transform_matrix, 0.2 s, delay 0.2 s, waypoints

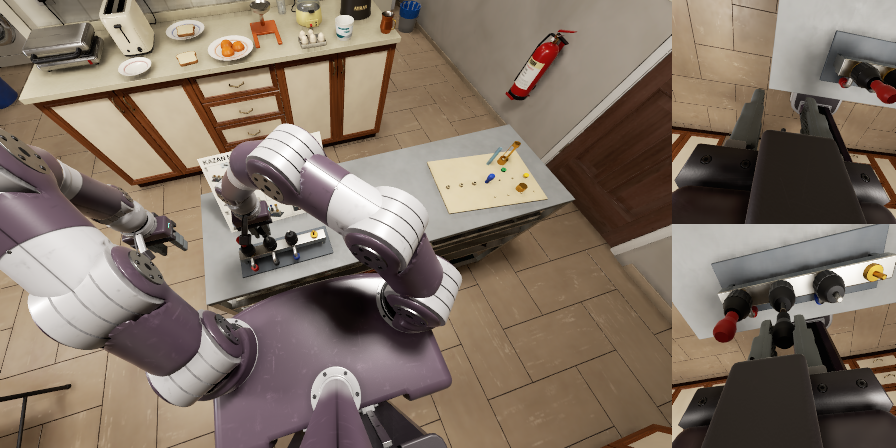R 388 112 1024, -1 -3 -100, 0 -100 3, 24. L 380 348 1069, 0 0 -100, 0 -100 0, 44. Base. Camera 4 -15 1714, 45 -13 -89, -27 -96 0
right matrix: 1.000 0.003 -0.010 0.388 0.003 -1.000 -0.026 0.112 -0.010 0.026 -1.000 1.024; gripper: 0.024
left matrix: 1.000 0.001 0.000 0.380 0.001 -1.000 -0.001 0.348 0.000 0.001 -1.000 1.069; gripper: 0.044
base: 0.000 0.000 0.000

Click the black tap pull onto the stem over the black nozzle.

right matrix: 1.000 0.003 -0.010 0.387 0.003 -1.000 -0.026 0.111 -0.010 0.026 -1.000 1.024; gripper: 0.018
left matrix: 1.000 0.001 0.003 0.380 0.001 -1.000 0.001 0.348 0.003 -0.001 -1.000 1.070
